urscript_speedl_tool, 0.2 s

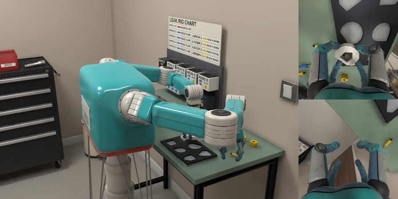R 311 654 1123, 0 100 1, 89 0 45, 57, tips 0 -36 123, 36 0 123, 0 35 123, -36 0 123. L 192 698 1393, -1 100 0, -35 0 -94, 47, tips 0 30 122, 34 0 123, 0 -30 122, -34 0 123. Base. Camera 752, -1 35 94, 100 2 0

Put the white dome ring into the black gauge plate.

speedl(in_tool([-0.051, -0.002, -0.005, 0.00, 0.00, 0.00]), a=5) # right
rq_move(138) # right
set_thumb([0.000, 0.000, 0.000]) # right
set_index([0.000, 0.000, 0.000]) # right
set_middle([0.000, 0.000, 0.000]) # right
set_ring([0.000, 0.000, 0.000]) # right
speedl(in_tool([0.083, 0.136, 0.006, 0.02, 0.02, 0.71]), a=5) # left
rq_move(190) # left
set_thumb([0.000, 0.000, 0.000]) # left
set_index([0.000, 0.000, 0.000]) # left
set_middle([0.000, 0.000, 0.000]) # left
set_ring([0.000, 0.000, 0.000]) # left
set_base([0.000, 0.000, 0.00])
